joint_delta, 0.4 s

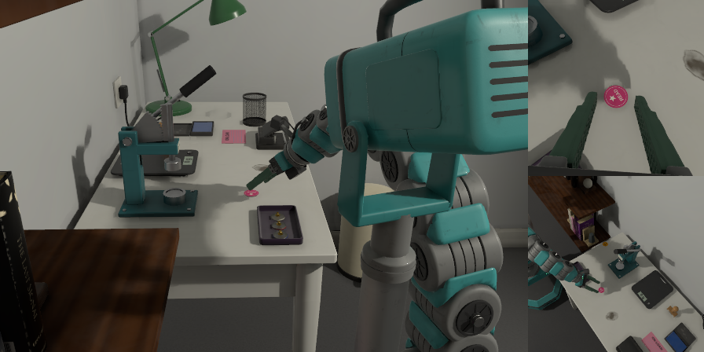R joints -10 2 -4 24 -135 -16 -56, 586 266 803, 49 54 -69, 74 -68 0, 46. Torso joints 210. Camera -517 317 1313, 91 -5 -41, -5 -100 1

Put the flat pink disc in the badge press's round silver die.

R477511502502514517484500
